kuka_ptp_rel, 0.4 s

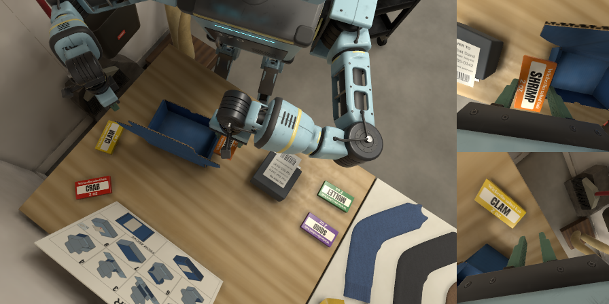R joints 65 68 -32 125 79 -106 83, 397 -359 882, -1 0 -100, -59 -81 1, 26. L joints 116 22 -80 113 91 -99 84, 415 44 941, 0 0 -100, -12 -99 0, 57. Torso joints 381. Base. Camera 696 90 1766, -28 -4 -96, -30 95 4

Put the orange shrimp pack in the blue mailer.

R: PTP_REL {A1 -0.22, A2 -0.01, A3 -0.13, A4 -0.04, A5 -0.18, A6 0.18, A7 -0.04}
L: PTP_REL {A1 0.07, A2 -11.43, A3 -1.94, A4 -8.47, A5 -1.60, A6 1.09, A7 3.41}
L: GRIP(52.5)
SET_torso({t1 1.4})
